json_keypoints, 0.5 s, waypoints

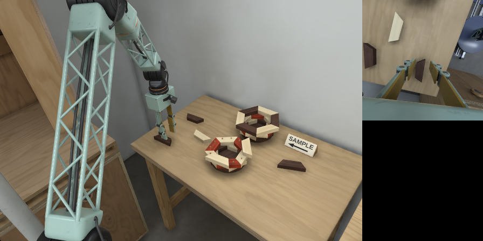R 661 393 92, -1 -3 -100, -99 -12 1, 53. Base. Camera 44 -459 927, 52 62 -60, 70 -71 -13
{"arm": {"points": [661.5, 396.1, 212.4, 696.6, 397.2, 92.1, 624.5, 388.4, 92.9]}, "base": [0.0, 0.0, 0.000]}

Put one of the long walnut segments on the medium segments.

{"arm": {"points": [660.5, 443.6, 185.8, 696.4, 447.6, 65.7, 624.2, 439.4, 65.9]}}
